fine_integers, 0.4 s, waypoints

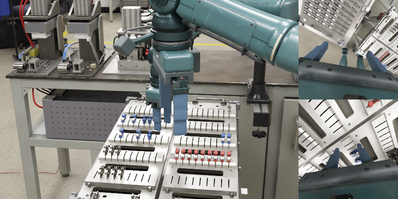R 452 -339 866, -1 0 -100, 64 77 0, 50. L 530 174 1119, 0 0 -100, 0 -100 0, 110. Base. Camera 681 889 1432, -14 -92 -37, -99 16 -2
45236,-33889,86593,-10697,-29478,36,5011,53045,17425,111853,31416,9,3,11000,0,0,0

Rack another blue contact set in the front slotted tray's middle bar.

48475,-35015,84083,-5176,-31009,24,5011,53043,17410,111822,31414,4,-1,11000,-42,-31,-4
